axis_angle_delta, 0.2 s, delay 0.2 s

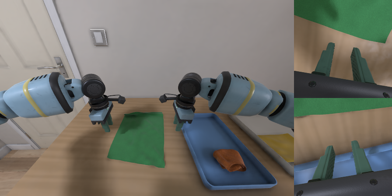R 562 -140 849, 3 5 -100, 100 0 3, 30. L 560 177 846, 3 -4 -100, -100 1 -3, 30. Base. Head 0 32. Camera 243 0 1198, 85 0 -53, 0 -100 0

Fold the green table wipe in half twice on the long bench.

right position: -5.4 3.8 -1.0; rotation: -0.30 0.27 -0.91 6.2; gripper: 0.9
left position: -3.9 -1.0 -1.1; rotation: 0.33 0.20 -0.92 6.0; gripper: 1.0
base: 0.0 0.0 0.0
